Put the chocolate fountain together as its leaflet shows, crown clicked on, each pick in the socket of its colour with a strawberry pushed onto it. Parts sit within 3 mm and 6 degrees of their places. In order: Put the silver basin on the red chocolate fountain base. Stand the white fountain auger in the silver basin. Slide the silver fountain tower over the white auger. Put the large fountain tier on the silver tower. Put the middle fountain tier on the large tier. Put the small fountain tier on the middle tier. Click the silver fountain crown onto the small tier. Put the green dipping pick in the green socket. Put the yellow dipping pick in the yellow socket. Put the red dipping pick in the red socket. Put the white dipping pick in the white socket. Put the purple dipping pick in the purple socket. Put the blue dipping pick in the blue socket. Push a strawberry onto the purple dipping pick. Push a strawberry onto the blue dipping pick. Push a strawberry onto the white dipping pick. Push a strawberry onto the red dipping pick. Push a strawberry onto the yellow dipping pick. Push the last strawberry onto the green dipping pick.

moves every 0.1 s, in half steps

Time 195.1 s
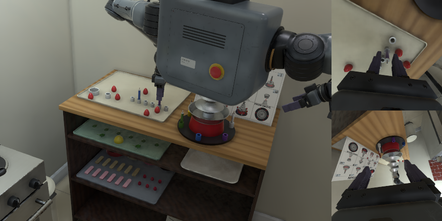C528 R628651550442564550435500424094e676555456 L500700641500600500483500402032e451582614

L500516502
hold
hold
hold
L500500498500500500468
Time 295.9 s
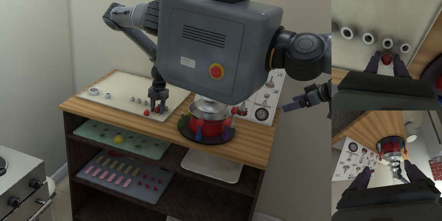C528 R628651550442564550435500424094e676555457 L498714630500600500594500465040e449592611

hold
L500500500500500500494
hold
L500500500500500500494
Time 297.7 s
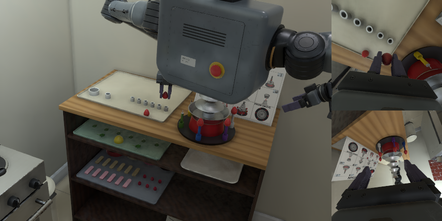C528 R628651550442564550435500424094e676555457 L508691630500600500600500494029e447584612

L547474501500468500500
L548484499500468500500
L546490499498468500500
L547492501498468500500
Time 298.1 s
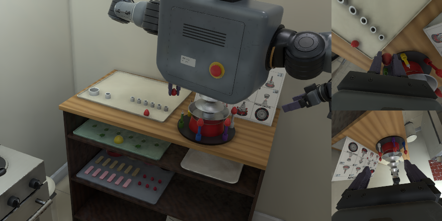C528 R628651550442564550435500424094e676555457 L518687630500600500598500518029e454586616

L549496502500468500500
L552496498502468500500e544504521
L551498494500468500500
L552498488500470500500
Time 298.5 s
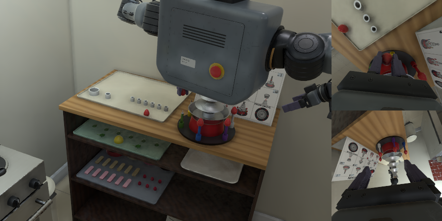C528 R628651550442564550435500424094e676555457 L528686630500600500592500539029e463587620

L550502481500474500500
L543506475500478500500
L532506479500482500500
L522504487500488500500
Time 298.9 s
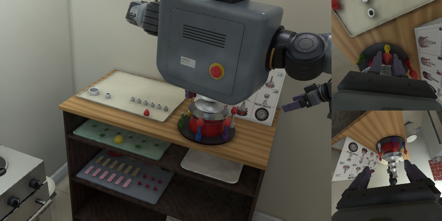C528 R628651550442564550435500424094e676555457 L539687625500600500582500557029e471590622

L510502494500494500500
hold
L500500500
hold
hold
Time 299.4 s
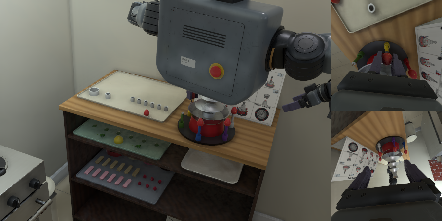C528 R628651550442564550435500424094e676555457 L540687624500600500581500559029e473590622

L500504500
L498506500
L498508500
L498510501
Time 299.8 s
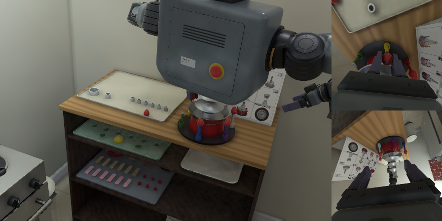C528 R628651550442564550435500424094e676555457 L540689624500600500581500559029e473591622

L498510500
L498510500
L500510500
L500508500
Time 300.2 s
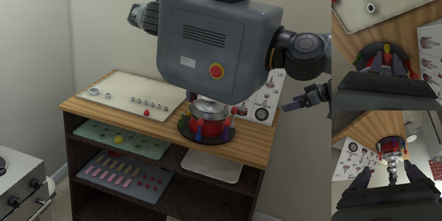C528 R628651550442564550435500424094e676555457 L540691624500600500581500559029e473592622

L500504500
L500502500
hold
hold
L500504500
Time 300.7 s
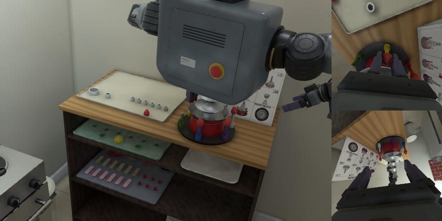C528 R628651550442564550435500424094e676555457 L540692624500600500581500559029e473592622

L500508500
L500510500
L500510502
L500508500
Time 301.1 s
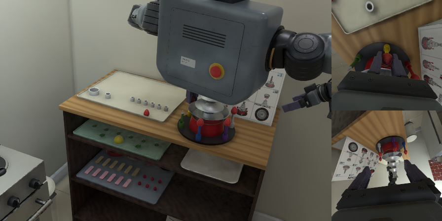C528 R628651550442564550435500424094e676555457 L540693624500600500581500559029e473593622

L499508498
hold
hold
L499500498
L499494496
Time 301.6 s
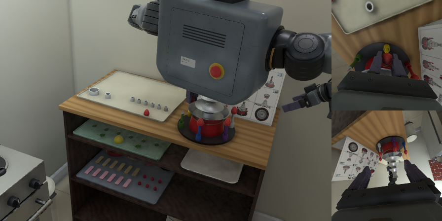C528 R628651550442564550435500424094e676555457 L540693624500600500581500559029e473593622

L499486498
L498482500
L498484500
L500488498
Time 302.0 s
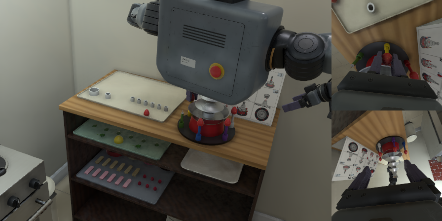C528 R628651550442564550435500424094e676555457 L540690624501600500581499559029e472592622

hold
L500498500
hold
hold
L500508500
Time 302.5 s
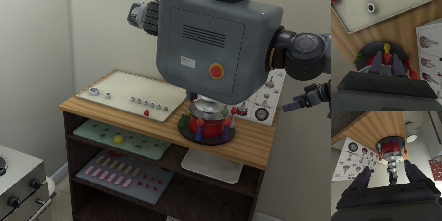C528 R628651550442564550435500424094e676555457 L540689624500600500581500559029e472592622

L500516500
L500518500
L500516500
L500512500
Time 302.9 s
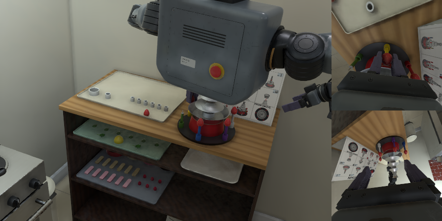C528 R628651550442564550435500424094e676555457 L540692624500600500581500559029e473593622

L500508500
hold
hold
L500502500500500500523
L500500500
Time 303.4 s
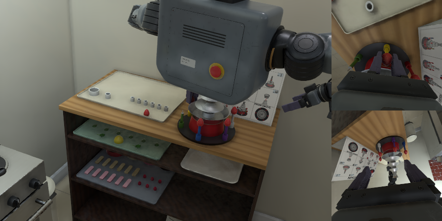C528 R628651550442564550435500424094e676555457 L540693624500600500581500559029e473593622

hold
hold
hold
L500498500
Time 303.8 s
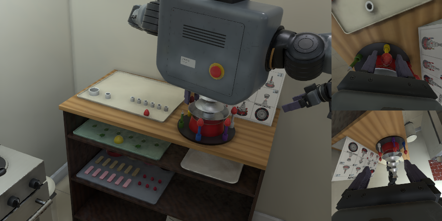C528 R628651550442564550435500424094e676555457 L540693624500600500581500559052e473593622

hold
hold
hold
L498488501
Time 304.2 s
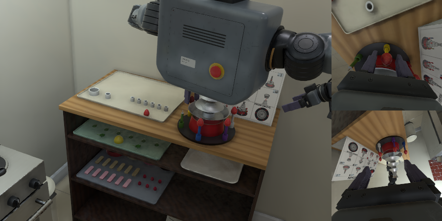C528 R628651550442564550435500424094e676555457 L540693624500600500581500559052e473593622

L495474503
L495460505e491476502
L488454505e485470503
L464460512500512500500
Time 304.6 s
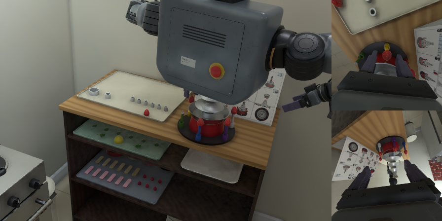C528 R628651550442564550435500424094e676555457 L538684625500600500581500558052e471589622

L437472516500524502500
L428486518500528500500
L435502515500530500500
L442512502500532500500
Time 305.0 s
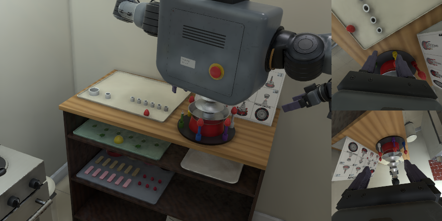C528 R628651550442564550435500424094e676555456 L523682629500600500592500539052e458585618

L449516492500532500500
L448518485500530500500
L446518487500530500500
L445516489500532500500
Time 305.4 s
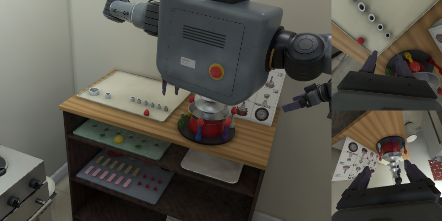C528 R628651550442564550435500424094e676555456 L511686626500600500599500516052e448584613

L447516489500532500500
L446516487500530500500
L446518487500530500500
L443518488500532500500
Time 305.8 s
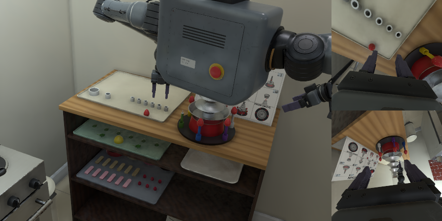C528 R628651550442564550435500424094e676555456 L499690623500600500600500492052e439583606

L445518491500532500500
L444526493500530500500
L450538494500528500500
L462548495500522500500
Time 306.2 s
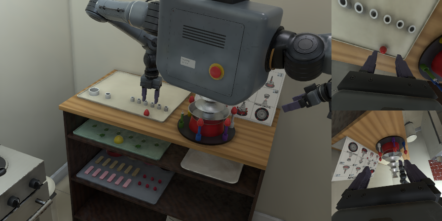C528 R628651550442564550435500424094e676555456 L487697622500600500595500470052e433581601

L475550494500516500500
L487540495500512500500
L493526496500508500500
L498512500
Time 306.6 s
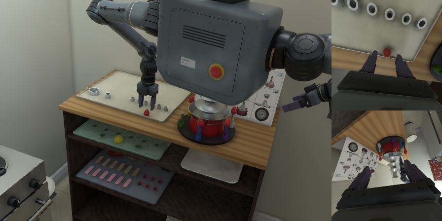C528 R628651550442564550435500424094e676555456 L484704621500600500593500462052e434583601

hold
hold
L500504500
L501510502
L502514500
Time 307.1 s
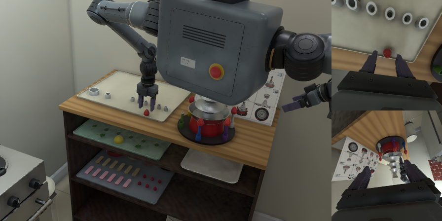C528 R628651550442564550435500424094e676555456 L485706621500600500593500462052e435584602

L500516500e510502509
L498520500
L502524500
L502526499
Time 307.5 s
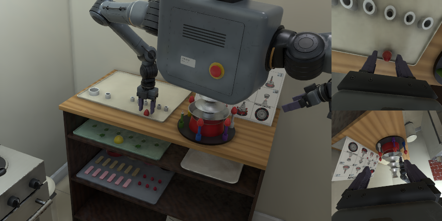C528 R628651550442564550435500424094e676555457 L485709621500600500593500462052e437586604

L502520500
L502514500
L500510500
hold
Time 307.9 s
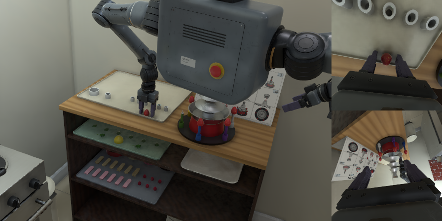C528 R628651550442564550435500424094e676555457 L485714621500600500593500462052e439587605

hold
L500500500
hold
L500500500500500500494
L500504498
L499506498
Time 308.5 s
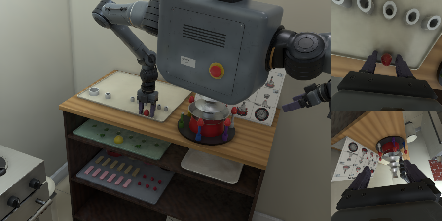C528 R628651550442564550435500424094e676555457 L485714621500600500593500462052e439588605

hold
hold
hold
L500500500500500500494
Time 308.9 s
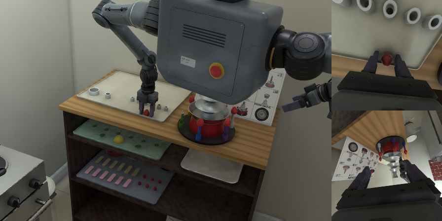C528 R628651550442564550435500424094e676555457 L485715621500600500593500462041e439588605

hold
L500500500500500500494
hold
L500502500500500500494
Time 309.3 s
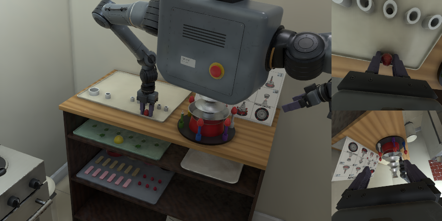C528 R628651550442564550435500424094e676555457 L485715621500600500593500462030e439588605

hold
L500500500500500500494
hold
L500500500500500500494
L500498500
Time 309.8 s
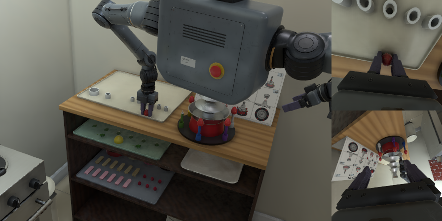C528 R628651550442564550435500424094e676555457 L485715621500600500593500462029e439588605

L500486500500498500500
L500472500500494500500
L499458498500490500500
L500448498500484500500
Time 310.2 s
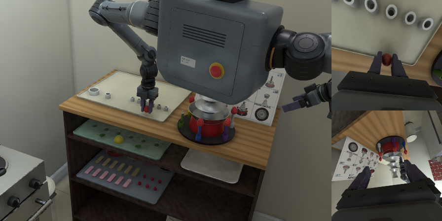C528 R628651550442564550435500424094e676555457 L485707620500600500595500468029e436585603

L503446495500476500500
L510448494500468500500
L514462491500464500500
L519474490500464500500
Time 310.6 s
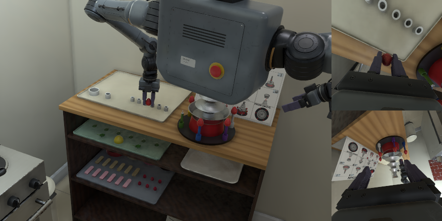C528 R628651550442564550435500424094e676555457 L487698619500600500600500492029e432581600

L521478489500462500500
L521478491500462500500
L521478491500464502500
L521478489500464500500
